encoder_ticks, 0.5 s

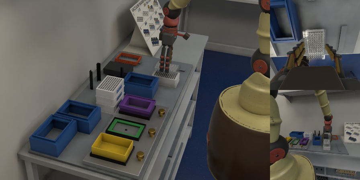R joints 45 8 34 100 0 37 -30, 388 -354 970, 0 0 -100, -26 -97 0, 81. Torso joints 262. Base. Camera 443 1133 1752, 5 -84 -53, -100 -8 3
2558,2139,2439,3186,2050,2472,1706,81,262,0,0,2048

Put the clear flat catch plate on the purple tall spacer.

2468,2096,2438,3223,2049,2479,1796,75,262,0,0,2048
